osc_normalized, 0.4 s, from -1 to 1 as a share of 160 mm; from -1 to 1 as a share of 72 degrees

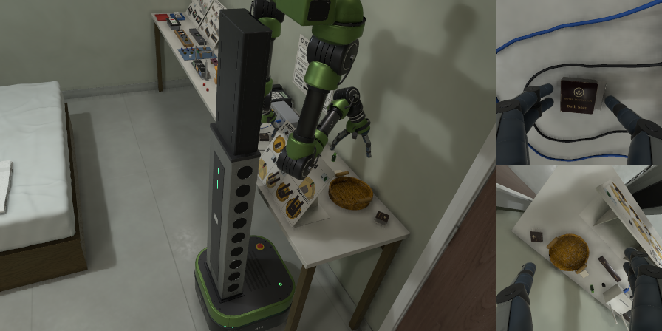R 332 -154 321, 0 0 -100, -77 64 0, 126, tips 0 -75 146, 12 74 147, -12 74 147. L 251 436 25, -2 1 -100, 95 -33 -2, 76, tips 0 47 145, 12 -46 146, -12 -46 147. Base. Camera -612 -1136 1208, 35 70 -62, 92 -38 8

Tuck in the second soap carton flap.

[0.000, 0.000, 0.000, 0.000, 0.000, 0.000, -1.00, 0.000, 0.000, 0.000, 0.000, 0.000, 0.000, 0.000, 0.000, 0.000, 0.041, -0.018, -0.047, 0.000, 0.000, 0.000, -0.21, 0.000, 0.000, 0.000, 0.000, 0.000, 0.000, 0.000, 0.000, 0.000, 0.000, 0.000, 0.000]
